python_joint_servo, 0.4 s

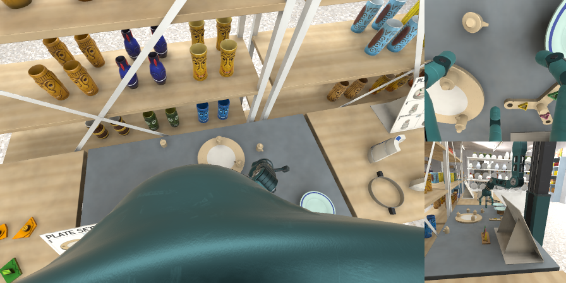R joints 54 -9 103 16 -57 155, 285 -237 105, 1 0 -100, -83 55 -1, 122, tips 0 -69 153, 60 35 153, -60 34 153. Torso joints 840. Base. Camera 91 -11 934, 44 -8 -89, -17 -99 0
arm.servo_j([0.942, -0.154, 1.796, 0.279, -0.989, 2.713])
arm.gripper.move(0.122)
arm.move_thumb(0.000, -0.069, 0.153)
arm.move_index(0.060, 0.035, 0.153)
arm.move_middle(-0.060, 0.034, 0.153)
torso.move(0.840)
base.move(0.000, 0.000, 0.000)

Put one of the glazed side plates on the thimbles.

arm.servo_j([1.298, -0.204, 1.842, 0.268, -0.985, 2.719])
arm.gripper.move(0.148)
arm.move_thumb(0.000, -0.085, 0.153)
arm.move_index(0.073, 0.042, 0.153)
arm.move_middle(-0.072, 0.042, 0.153)
